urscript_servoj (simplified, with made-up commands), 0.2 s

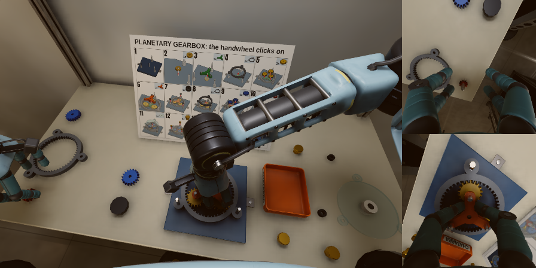R joints 96 21 -104 128 -93 79 -96, 282 -23 69, 1 -4 -100, 92 39 0, 13, tips 19 -13 130, 19 16 131, -19 46 131, -19 -48 131. L joints 106 107 -100 139 -89 97 -137, 291 367 134, 0 0 -100, -99 -17 0, 57, tips 18 36 131, 19 -37 131, -19 -36 131, -19 36 131. Torso joints 700. Base. Head -1 56. Camera 124 1 538, 56 -1 -83, -2 -100 0
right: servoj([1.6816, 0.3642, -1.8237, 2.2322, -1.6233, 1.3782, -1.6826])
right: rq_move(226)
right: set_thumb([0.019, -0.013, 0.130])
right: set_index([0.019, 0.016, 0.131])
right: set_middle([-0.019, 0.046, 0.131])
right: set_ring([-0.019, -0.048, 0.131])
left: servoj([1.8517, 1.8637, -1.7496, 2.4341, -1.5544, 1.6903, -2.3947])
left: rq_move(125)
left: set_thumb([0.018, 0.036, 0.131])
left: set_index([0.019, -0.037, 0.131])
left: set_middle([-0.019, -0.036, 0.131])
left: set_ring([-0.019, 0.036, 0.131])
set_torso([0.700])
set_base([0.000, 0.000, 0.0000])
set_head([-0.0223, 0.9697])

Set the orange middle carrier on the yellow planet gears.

right: servoj([1.6702, 0.3620, -1.8414, 2.2299, -1.6459, 1.3686, -1.6788])
right: rq_move(254)
right: set_thumb([0.019, -0.005, 0.127])
right: set_index([0.019, 0.002, 0.126])
right: set_middle([-0.019, 0.031, 0.130])
right: set_ring([-0.019, -0.032, 0.131])
left: rq_move(126)
left: set_index([0.019, -0.036, 0.131])
left: set_middle([-0.019, -0.035, 0.132])
left: set_ring([-0.019, 0.035, 0.132])
set_base([0.000, 0.000, 0.0002])
